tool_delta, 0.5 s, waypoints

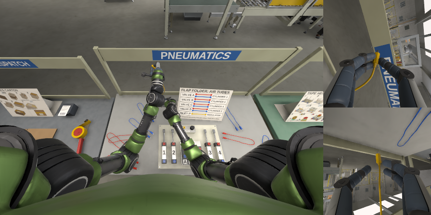R 14 754 500, -44 63 64, -81 3 -59, 26, tips 0 -22 146, 12 21 147, -12 21 147. L -44 453 547, -17 25 95, 35 -89 30, 4, tips 0 10 144, 12 -12 146, -12 -12 146. Base. Head 0 60. Camera 937, 0 87 50, 100 0 0

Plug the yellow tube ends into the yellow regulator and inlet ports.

R508506528497486491501t500501500i500500500m500500500 L500501500501500500496t500487494i500512495m500512495 B501500500
